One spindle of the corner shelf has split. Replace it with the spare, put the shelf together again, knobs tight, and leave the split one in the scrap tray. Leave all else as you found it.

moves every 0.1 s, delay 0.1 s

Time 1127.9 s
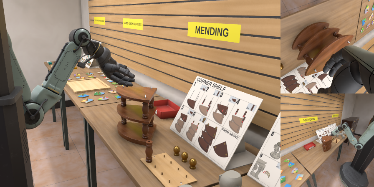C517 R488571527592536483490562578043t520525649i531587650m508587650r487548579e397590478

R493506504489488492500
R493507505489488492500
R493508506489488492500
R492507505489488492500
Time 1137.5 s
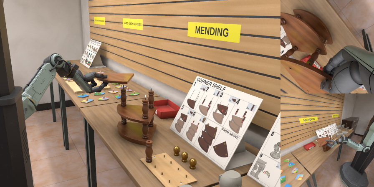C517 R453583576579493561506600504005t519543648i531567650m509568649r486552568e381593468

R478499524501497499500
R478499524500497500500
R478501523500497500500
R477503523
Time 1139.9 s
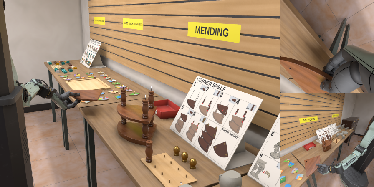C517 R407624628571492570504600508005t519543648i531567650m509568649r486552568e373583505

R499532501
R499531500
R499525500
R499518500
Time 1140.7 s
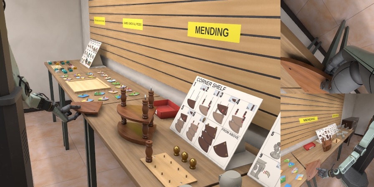C517 R406642629571492570503600508005t519543648i531567650m509568649r486552568e371578514

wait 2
R500500500
R500501500
R500502500
R500504500
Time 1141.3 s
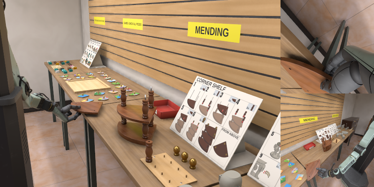C517 R406642629571492570503600508005t519543648i531567650m509568649r486552568e371578514

R500504500
R500505500
R500504500
R500503500t509550471i493473486m497476485
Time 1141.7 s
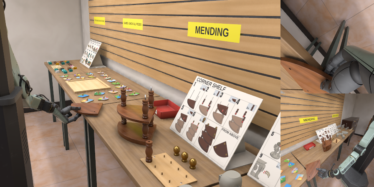C517 R406645629571492570503600508005t519543648i531567650m509568649r486552568e371577516

hold
hold
hold
hold
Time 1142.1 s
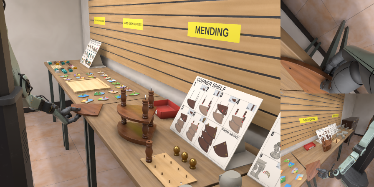C517 R406646629571492570503600508005t520543648i532567650m507568649r486552568e371576517

hold
R500498499
hold
hold
hold
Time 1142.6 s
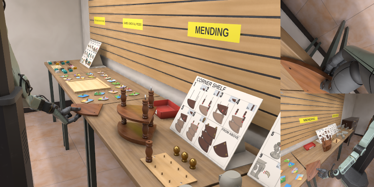C517 R406645629571492570503600508005t520543648i533566650m507568649r486552568e371576516

R500500500500500500500t504528489i496486494m500488494
Rt500499500i500499500m500499500
Ri500501500m499500500
Rm499501500
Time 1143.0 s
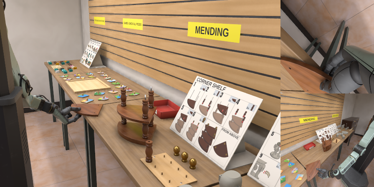C517 R406645629571493570503600508008t520541649i533567650m508568649r486552568e371576516

Rt500501499i500501499
Rt500500499m500501499
Rt500496499i500505499m500504499r500500501
Rt500493500i499510500m501510500r500498505
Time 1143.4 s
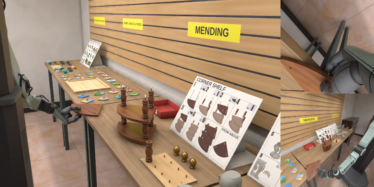C517 R406645629571492570503600508011t520540648i533570650m507571649r486552568e371576516

Rt500491500i499513499m501514500r500499506
Rt500491501i498512500m501513501r500499506
Rt500493500i498509500r501499506
Ri499503501m500502501r501498505
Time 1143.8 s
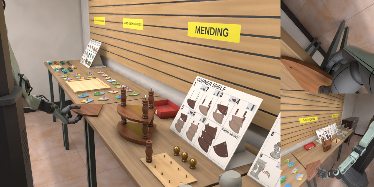C517 R406645629571492570503600508036t520530649i531584649m508586649r486551574e371576516

Rt500498500m500499500r500498504
Rr500499502
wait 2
R494500494
R488500488
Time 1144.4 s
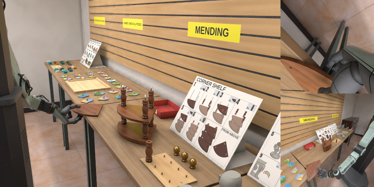C517 R406645629571492570503600508040t519527649i531585650m508586650r487548579e371576516

R486499486
R486499487
R486500487
R488498488
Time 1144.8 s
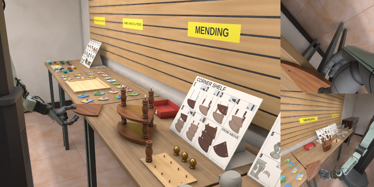C517 R400645623571493570503600508040t519527649i531585650m508586650r487548579e370581509

R493490494
R498483499
R500487501501501499500
R501496500
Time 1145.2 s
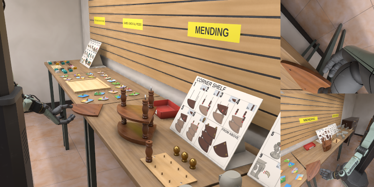C517 R397641620571493570503600508040t519527649i531585650m508586650r487548579e369583504

hold
hold
R501481498t500498500i500502500m500502500
R502461496t500495500i500505500m500505500
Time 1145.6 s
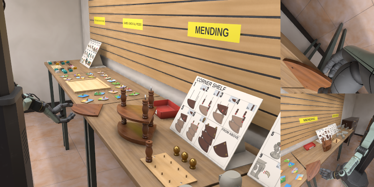C517 R397640620571491570504600508040t519527649i531585650m508586650r487548579e369583504

R503455494501502501500
R506457493502504502500
R513462494505508505500
R519467494507512508500
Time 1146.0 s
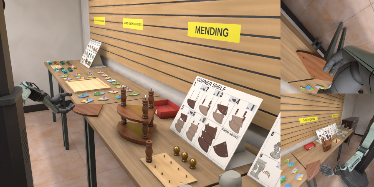C517 R399622618573493568502600509049t519522649i531590650m508590650r487548579e371586497

R521472494508513510500
R520476494509513510500
R519479494509513509500
R518481495508513509500
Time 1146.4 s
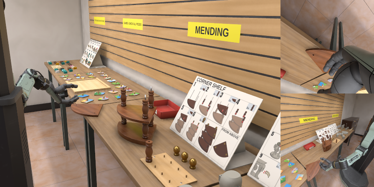C517 R408610614585498553490597521049t519522649i531590650m508591650r487548579e373586497

R518483495508514510500
R518484494509514510500
R517485494509513509500
R516485494508513509500
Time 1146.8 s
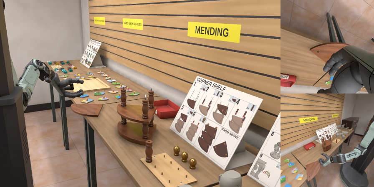C517 R416602611594506535481591536049t519522649i531590650m508591650r487548579e375585501

R516485493508513509500
R516485493509513509500
R515485493509513509500
R514486493509513509500
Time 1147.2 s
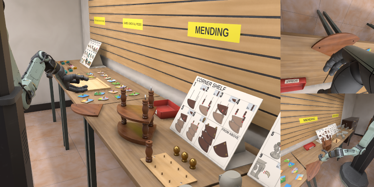C517 R424596607597517517477582552049t519522649i531590650m508591650r487548579e377584504

R514487493509513509500
R513487493509513509500
R513487493509513509500
R512487492509513509500
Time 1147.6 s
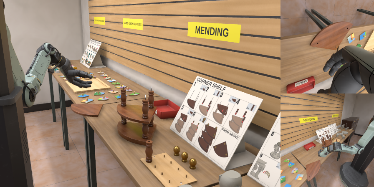C517 R430591604596530501478570567049t519522649i531590650m508591650r487548579e380582507

R512487491508513509500
R512488492509513508500
R513490492509513508500
R514490491509513509500
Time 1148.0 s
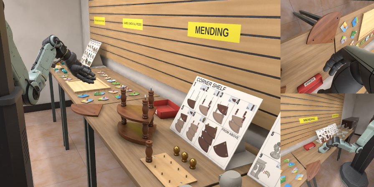C517 R435586600589543488483557580049t519522649i531590650m508591650r487548579e384580510

R514491491509513509500
R514492492509514508500
R514493492509513508500
R515493491509513508500
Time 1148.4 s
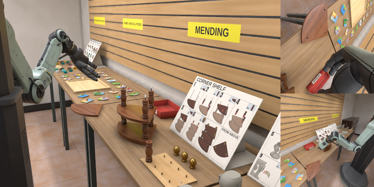C517 R441582595578558477494544590049t519522649i531590650m508591650r487548579e388579512

R514495491509513508500
R514496491510513508500
R515496491510513508500
R516497491509514508500
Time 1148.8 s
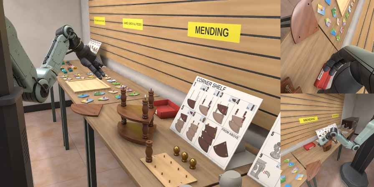C517 R446581591565571472508530595049t519522649i531590650m508591650r487548579e393578512

R516498491509514508500
R516498492509513507500
R517498491509513507500
R517498491509513508500
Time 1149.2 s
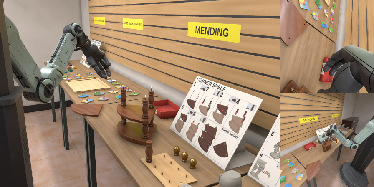C517 R453580587549582471525518595049t519522649i531590650m508591650r487548579e398578511

R516497491509514507500
R516497491509514507500
R516498491510513507500
R516497490510513507500
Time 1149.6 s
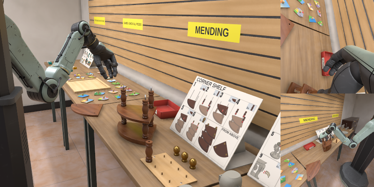C517 R460579584533591475543509590049t519522649i531590650m508591650r487548579e403577510

R516497489509514507500
R517496489509514507500
R516496489509513507500
R516495489509514507500
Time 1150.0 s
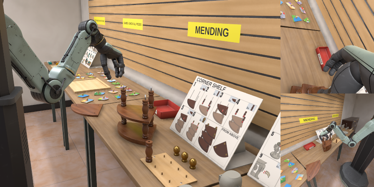C517 R467578580518597484561502579049t519522649i531590650m508591650r487548579e408577507

R516495489509514507500
R515495489509513507500
R513495491508511505500
R509497493505508503500
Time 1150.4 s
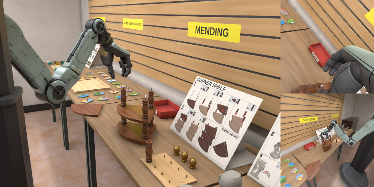C517 R473576575504600495576500565049t519522649i531590650m508591650r487548579e412577505

R506504496502504502500
R503510499
R503516499
R504521498
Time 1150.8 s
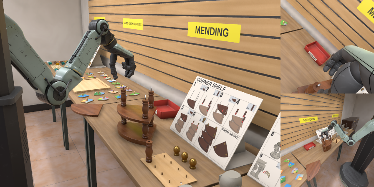C517 R476578574500600500581500559049t519522649i531590650m508591650r487548579e413577503

R504523498
R502523499
R500519500
R499515500
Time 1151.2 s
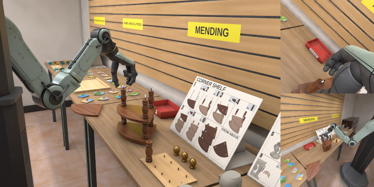C517 R478587573500600500580500559049t519522649i531590650m508591650r487548579e411580498

R499516500
R500519500
R500513500
R500504500
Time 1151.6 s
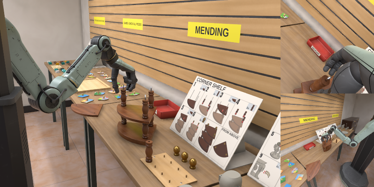C517 R477595573500600500580500559049t519522649i531590650m508591650r487548579e408582496

hold
hold
R499510500
R499519500
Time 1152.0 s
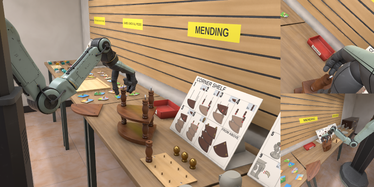C517 R478597573500600500580500559049t519522649i531590650m508591650r487548579e408583495

R499518500
R499513500
R500507500
hold
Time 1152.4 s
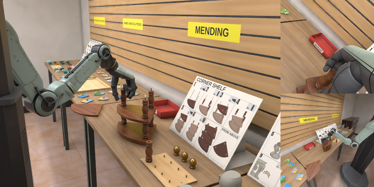C517 R477604573500600500580500559049t519522649i531590650m508591650r487548579e406584493

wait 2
Rt500505500i500496500m500497500
Rt500508500i500492500m500493500
Rt500511500i500489500m500490500
Rt500510500m500489500
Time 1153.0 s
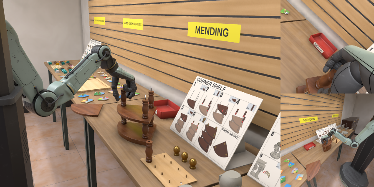C517 R477604573500600500580500559042t519526649i531586650m508588650r487548579e405584492

Rt500503500i500494500m500495500
Rt500503500i500496500m500495500
Rt500502499i500497499m500498499
Rt501515496i499492497m500493497r500500498
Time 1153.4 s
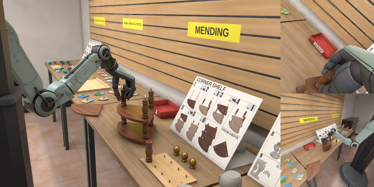C517 R477604573500600500580500559025t520534649i531577650m508578650r487548579e405584492

Rt500501500i500499500m500499500r500500501
Rt501505499i499497500m500498500r500500499
Rt502515496i499492498m500493498r500500497
Rt502522493i498488496m499490496
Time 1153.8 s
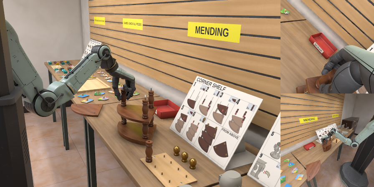C517 R477604573500600500580500559021t519536648i531576650m508576649r487548579e405584492

Rt502517495i499491497m500492497r500500496
Rt501515496r500500497
Rt501512497i499493498m500494498r500500497
Rt501510498i499494499m500495499r500501497
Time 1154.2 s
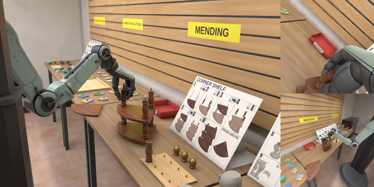C517 R477604573500600500580500559018t520538648i531574650m508575649r487549574e405584492

Rt501508498i499496499m500496499r500501497
R500497500t501504499i500497499m500498499r500501497
R499493500t501503499i500498499r500501498
R500488500t500502500m500499500r500501500
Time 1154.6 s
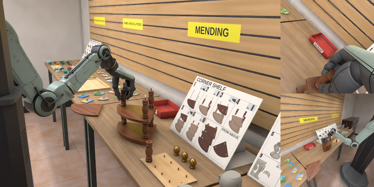C517 R477604573500600500581500559019t520537648i531575650m508575650r487550570e406584493

R500483500t500502500i499499500r500500502
R500481500r500500503
R500481500
R500480500t500502499m500499499r500499502
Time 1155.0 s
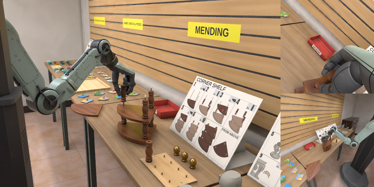C517 R477597573500600500580500559021t520536649i531575650m508575650r487550571e407583495

R500480500r500499502
R499481500t500501500i500499500r500499502
R499480500r500500502
R500480499t501504499i500498499
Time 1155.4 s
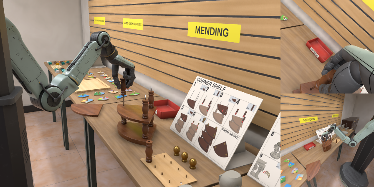C517 R477588573500600500581500559021t520535649i530575650m508575649r487549574e410581498

R500481499t501504499r500500499
R500481500r500500499
R501481500m499498500
R501483500t500505499i500497500m499497500
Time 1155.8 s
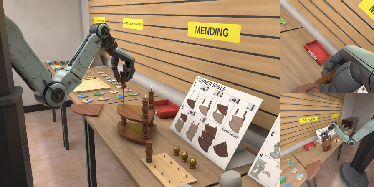C517 R477580573500600500581500559021t520536649i531575650m508575649r487549574e413578501

R500486500t500506499m500497499r500501498
R499491500t500505499r500501497
Rt500504499m500498499
Rt500503499r500499500
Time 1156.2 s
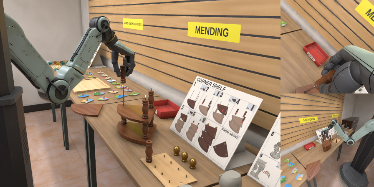C517 R477574573500600500580500559020t520536649i531575650m508575650r487550572e415576504

Ri500498500m500499500r500499502
Rt500502500r500499503
R501497498i500499500r500500503
R503491493
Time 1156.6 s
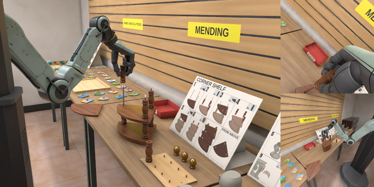C517 R477574573500600500580500559020t520536649i531575651m508575650r487549573e415576504

R506489482500502500500r500500502
R511493468500504500500t500502499
R514497460500504500500i499499499r500500502
R514498458500504500500
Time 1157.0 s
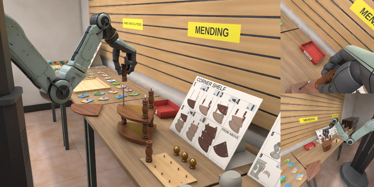C517 R480570565501600500582500557021t520535649i531575651m508575650r487549576e418576502

R513498458500504500500
R513499458499504500500
R513499458499505500500
R514499459499505500500
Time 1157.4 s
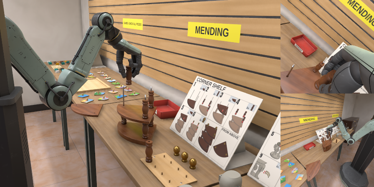C517 R487569546501600500586499552021t520535649i531575650m508575650r487549577e420579493

R514499460500504501500
R513500459500504501500
R513501459499505500500
R513503459499505500500
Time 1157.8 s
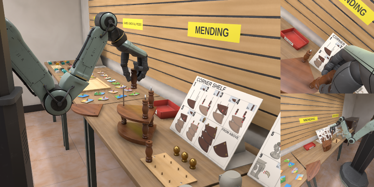C517 R493569528500600501589500546021t520535649i531575650m508575650r487549577e422580484

R514506459499505500500
R516509460499505500500
R517511461500505500500
R516512462500506499500
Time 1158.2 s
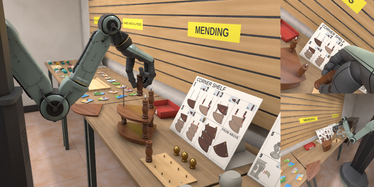C517 R500572510500600500592500539021t520535649i531575650m508575650r487549577e423582476

R515512462499506499500
R515512462499506500500
R515512461500506500500
R515513459500506500500
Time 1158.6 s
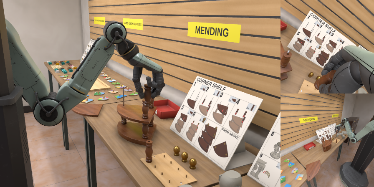C517 R507577492500600500595500530021t520535648i531575650m508575650r487549577e422583468

R515513460499506499500
R515515462499506499500
R513521467499505500500
R510530474500503500500
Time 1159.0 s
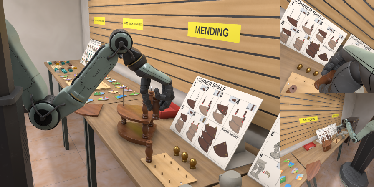C517 R514583475500600500598500522021t520535648i531575650m508575650r487549577e422584462

R507538482
R504542490499501499500
R502543496
R501543498
